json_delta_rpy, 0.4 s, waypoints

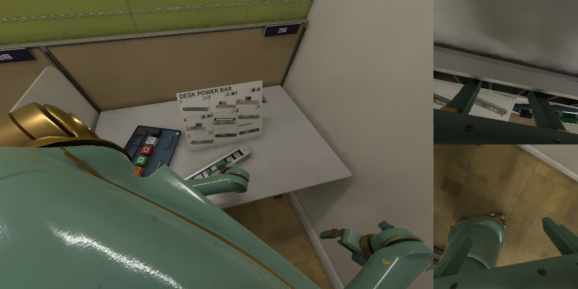R 358 -311 801, 0 0 -100, 0 -100 0, 110. L 341 232 783, 23 65 -72, -94 34 0, 72. Base. Head 37 56. Camera 103 44 1425, 45 34 -83, 61 -80 0

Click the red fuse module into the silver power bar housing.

{"right": {"position": {"x": -0.1, "y": 0.0, "z": 0.2}}, "left": {"position": {"x": -19.2, "y": -8.5, "z": 36.2}, "rotation": {"roll": -4.7, "pitch": -4.3, "yaw": 6.8}, "grip": 0.60}}
